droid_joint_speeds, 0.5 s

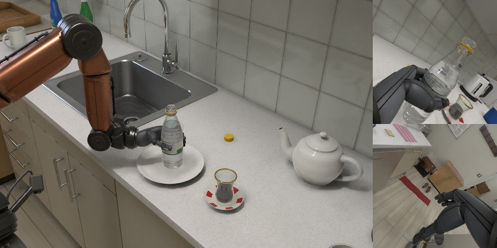R joints -36 47 -6 73 -44 45 54, 589 81 243, 0 0 -100, 100 0 0, 81, tips 13 -10 103, 18 89 104, 3 89 105, -11 90 102. L joints 72 37 -6 126 -32 -90 86, 280 604 112, 99 13 -4, 13 -99 0, 43, tips 12 -12 104, 17 -68 105, 3 -67 106, -11 -70 102. Torso joints 180. Camera 993 2 772, -63 56 -54, 67 74 0

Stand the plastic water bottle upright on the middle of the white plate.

[0.00, 0.00, 0.00, 0.00, 0.00, 0.00, 0.00, 0.00, 0.000, 0.000, 0.000, 0.000, 0.000, 0.000, 0.000, 0.000, 0.000, 0.000, 0.000, 0.000, 0.07, 0.16, -0.05, -0.13, -0.10, -0.07, 0.01, 0.66, 0.000, 0.000, 0.000, 0.000, 0.000, 0.000, 0.000, 0.000, 0.000, 0.000, 0.000, 0.000, 0.000]
